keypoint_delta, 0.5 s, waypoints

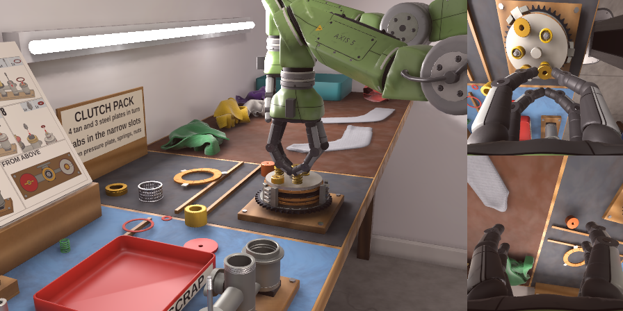R 107 250 1184, -1 100 0, -14 0 -99, 126, tips 18 -74 147, 18 74 147, -18 74 147, -18 -74 147. L 110 284 845, 0 100 0, 92 0 -39, 17, tips 18 16 146, 18 -18 146, -18 -6 142, -18 6 142. Base. Camera 391, 0 29 96, 100 1 0

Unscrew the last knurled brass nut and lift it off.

R500500500 L518498503483500530517500470t500485493i500522490m500510495r500490495 B500501500
